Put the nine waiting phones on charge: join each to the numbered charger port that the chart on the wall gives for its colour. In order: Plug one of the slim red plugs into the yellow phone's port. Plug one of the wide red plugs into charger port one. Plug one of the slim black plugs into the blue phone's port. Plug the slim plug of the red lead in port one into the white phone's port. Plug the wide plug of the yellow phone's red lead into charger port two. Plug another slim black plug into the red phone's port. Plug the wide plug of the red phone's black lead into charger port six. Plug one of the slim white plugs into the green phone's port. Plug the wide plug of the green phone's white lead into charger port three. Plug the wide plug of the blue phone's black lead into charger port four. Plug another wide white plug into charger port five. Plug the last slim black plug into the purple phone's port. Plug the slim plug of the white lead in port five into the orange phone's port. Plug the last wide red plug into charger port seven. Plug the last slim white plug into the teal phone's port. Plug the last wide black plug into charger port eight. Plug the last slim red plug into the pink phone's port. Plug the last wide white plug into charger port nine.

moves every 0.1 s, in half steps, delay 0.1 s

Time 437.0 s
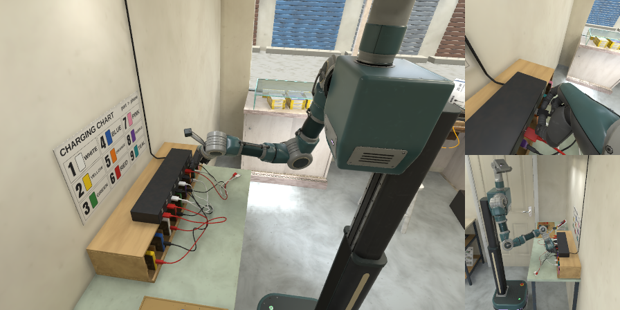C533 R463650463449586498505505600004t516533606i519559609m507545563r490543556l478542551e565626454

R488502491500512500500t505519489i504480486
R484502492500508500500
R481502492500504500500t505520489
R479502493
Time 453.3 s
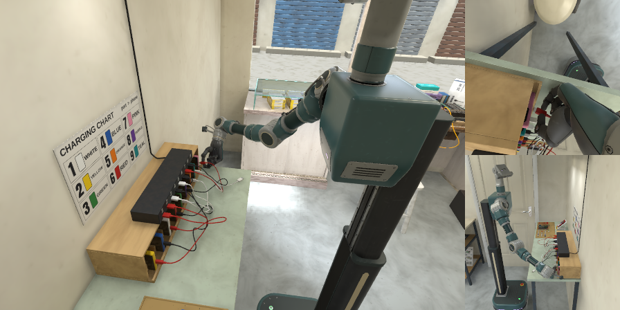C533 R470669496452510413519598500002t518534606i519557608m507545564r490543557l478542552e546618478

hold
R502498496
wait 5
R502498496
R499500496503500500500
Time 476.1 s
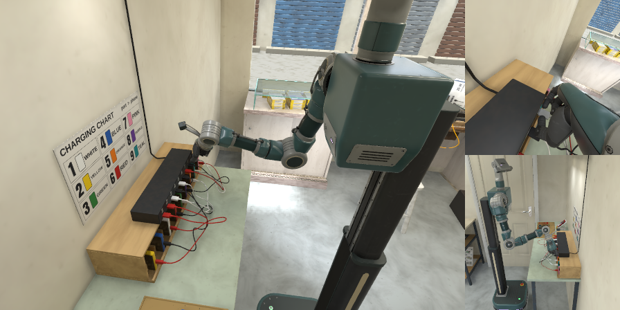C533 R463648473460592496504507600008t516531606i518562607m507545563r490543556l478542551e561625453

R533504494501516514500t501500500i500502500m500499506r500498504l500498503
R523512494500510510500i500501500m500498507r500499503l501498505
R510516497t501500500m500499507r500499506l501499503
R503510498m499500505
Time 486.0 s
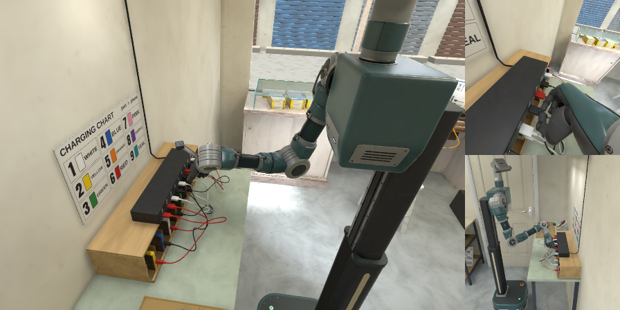C533 R464650443454589502513505599000t517539606i519555608m506543574r490540566l478539560e558627441

R478498495i501495499
Rt501504500
Rt501505500
Ri501497499
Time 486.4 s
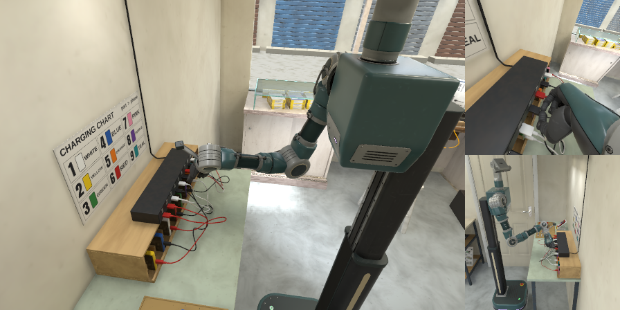C533 R464650442454589502514505599000t517541607i519556609m506543574r490540566l478539560e558627441

R479498496t501500499i501498499
R489498496t501497499i500499499
R500496497t501494499i500501499
R505490496t501493500i500503499
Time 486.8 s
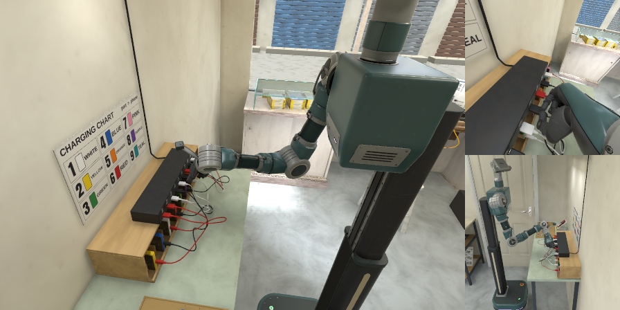C533 R463650442454589502513505599000t517541606i518557608m506543575r490540566l478539560e558627441

R509484493t500493500
R508482481i499503500
R507486469t500498500e491500492
R501492456i500501500
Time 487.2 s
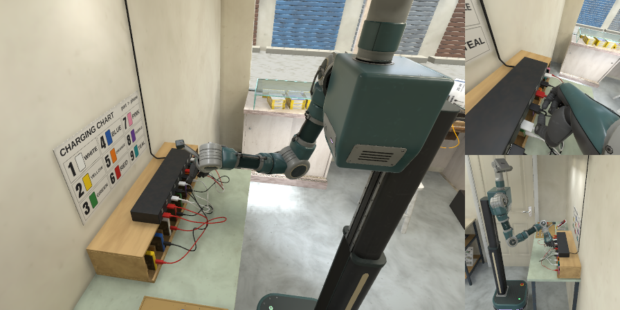C533 R464648439454589502513505599004t517533606i518560608m506543575r490540566l478539560e559627440

R496502452t500501500
R495514461
R497520480
R499516493
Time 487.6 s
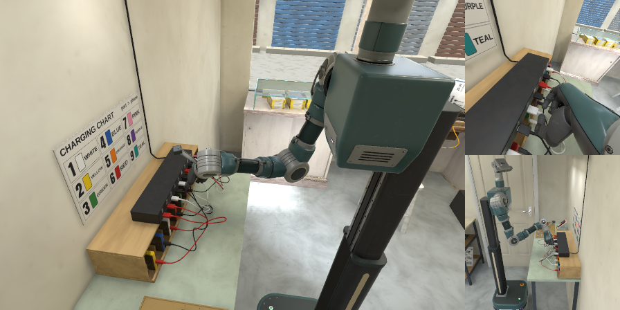C533 R463649432454589502513505599003t518534606i518561608m506543575r490540566l478539560e557627436

hold
hold
hold
R500498497500500503500t500502500i500498500
R497498500t500504500i500495500
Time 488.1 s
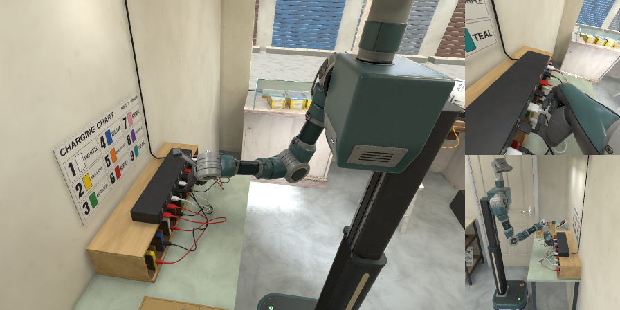C533 R463650432454589502513505599003t518534606i518561608m506543575r490540566l478539560e557627435

R493498501
R488498501i501495500
R486498498i501495500
R482496496t500501500
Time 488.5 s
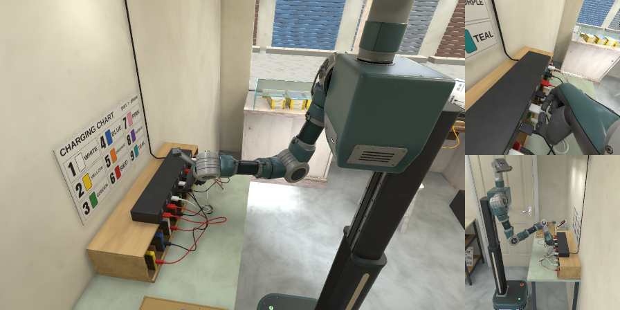C533 R462650432453588502513505599000t517538606i519556608m506543574r490540566l478539560e557627435

R481496495t500502500i500496500
R479498496t500503500
Rt500504500
Ri501495499
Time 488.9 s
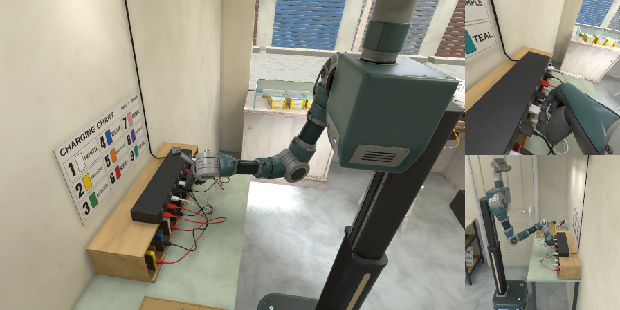C533 R462650432453588502514505599000t517540606i519555608m506543574r490540566l478539560e556627435

Rt501504500
Rt501505499
R482498496t501496500i500502500
R492498496t501491499i500506499
R503496498t501489499i499506499
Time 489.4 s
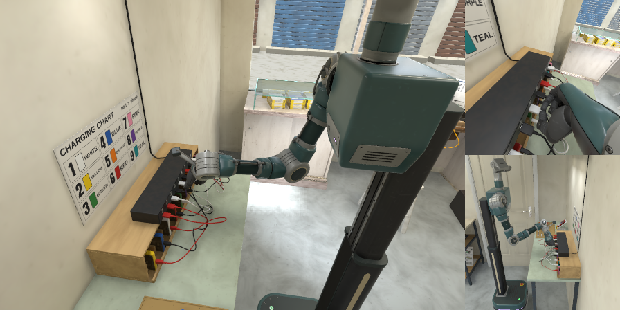C533 R462650432453588502513505599000t517540606i518557608m506543575r490540566l478539560e555627435

R510490500t501491500i499505500
R513484497t500498500e505500509
R512482483t500502500i500500501
R505484468i500498500
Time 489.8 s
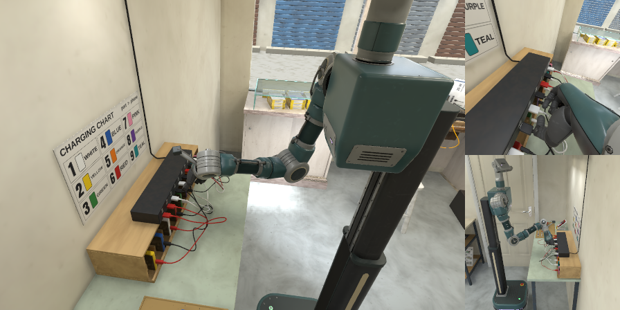C533 R463648432453588501513505599007t518531606i518562608m506543575r490540566l478539560e557627435

R498494456t500502500
R493504452
R494514464i500499500
R495518481
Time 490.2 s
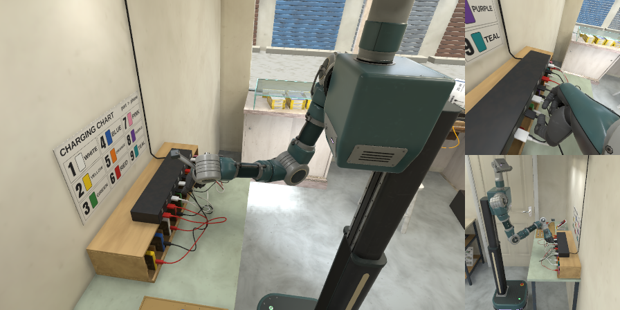C533 R462648423453588501513505599004t518534606i518561608m506543574r490540566l478539560e555627431

R499516493
hold
R503500498
hold
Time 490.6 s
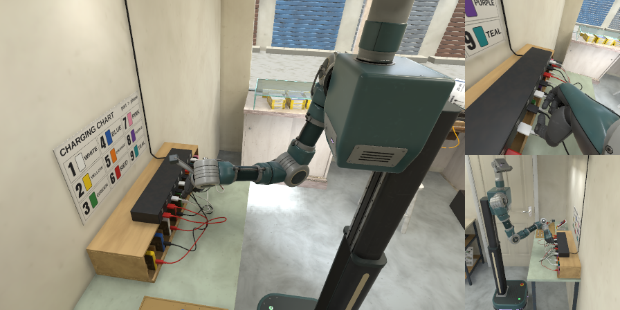C533 R462650422453588501513505599003t518534606i518560608m506543574r490540566l478539560e555627429

Rt500501500i501497500
R499500498t500504500i501495500
R496502498i501495500
R492502496i500495500
R489500496i500495500
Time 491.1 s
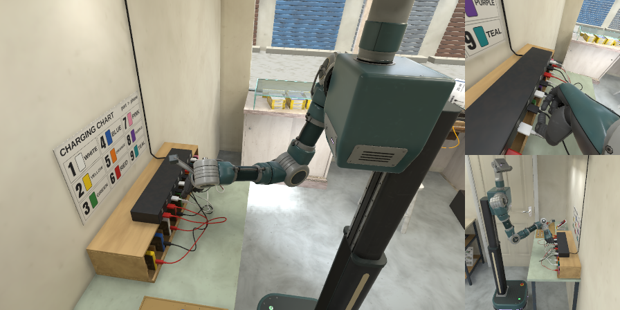C533 R461650422453588501513505599000t518537606i519556608m506543574r490540566l478539560e555627429

R488496497t500502500i501495499
R482496496500500500500i501495499
R479496496t500504500i501495499
R478496495t500504500
